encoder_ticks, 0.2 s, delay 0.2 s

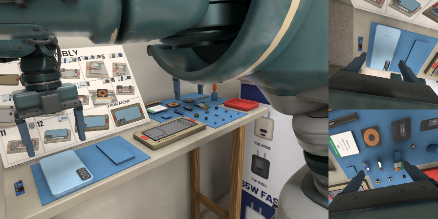R joints 85 38 -91 98 -94 87 -121, 474 -156 64, 0 0 -100, 1 -100 0, 110. L joints 86 79 -92 122 -94 86 43, 362 341 74, 0 0 -100, 1 -100 0, 92. Torso joints 380. Base. Camera -116 395 271, 77 -56 -31, -60 -80 -6
3017,2480,1017,3159,975,3038,675,110,3028,2946,1004,3433,981,3024,2542,92,380,0,0,2048

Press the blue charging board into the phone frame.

3005,2433,1012,3144,963,3030,709,67,3028,2946,1004,3434,981,3024,2542,92,380,0,0,2048
